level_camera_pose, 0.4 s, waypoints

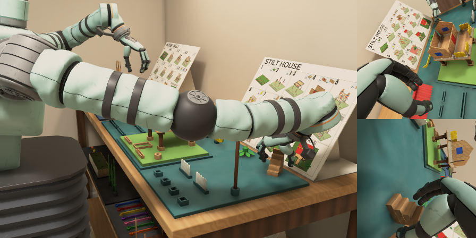R 255 344 800, 27 88 40, -83 0 56, 54, tips 13 6 104, 18 73 105, 3 72 105. L -145 161 1152, 0 100 -1, -97 0 24, 30, tips 13 -18 105, 18 -61 105, 4 -61 106. Base. Camera 388, 0 28 96, 100 0 0
R564586450527588540417500556054t500500500i500500500m500500500 L464540538500600499403500524030t500500500i500500500m500500500 B500500500

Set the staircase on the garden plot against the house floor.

R564586451527588540417500556054m500499500 L464540538501600499403501523030 B500501500
